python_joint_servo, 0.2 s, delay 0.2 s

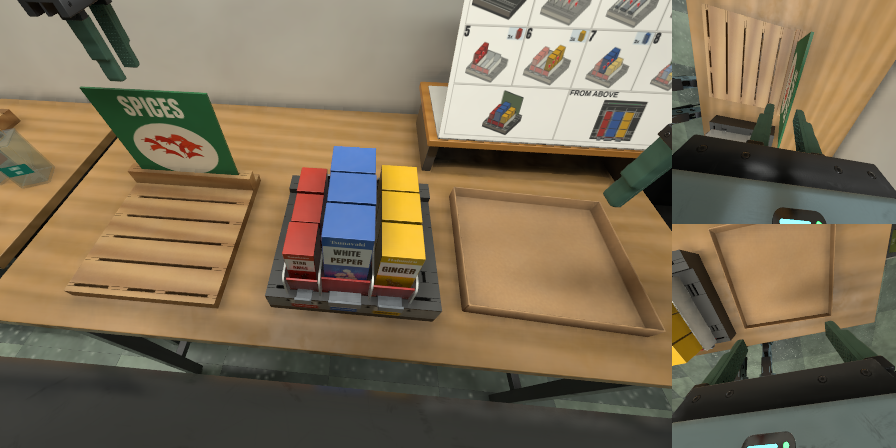R joints 138 67 -85 117 108 -106 53, 414 -329 1058, 0 0 -100, 1 -100 0, 109. L joints 143 45 -98 76 -76 103 -58, 574 333 1087, 0 0 -100, 100 0 0, 28. Torso joints 386. Base. Camera 194 6 1278, 58 5 -81, 8 -100 0
right.servo_j([2.407, 1.168, -1.490, 2.048, 1.879, -1.850, 0.925])
right.gripper.move(0.109)
left.servo_j([2.489, 0.779, -1.707, 1.324, -1.320, 1.797, -1.020])
left.gripper.move(0.028)
torso.move(0.386)
base.move(0.000, 0.000, 0.000)

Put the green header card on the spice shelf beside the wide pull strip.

right.servo_j([2.407, 1.171, -1.490, 2.049, 1.876, -1.853, 0.923])
left.servo_j([2.483, 0.775, -1.708, 1.318, -1.323, 1.792, -1.023])
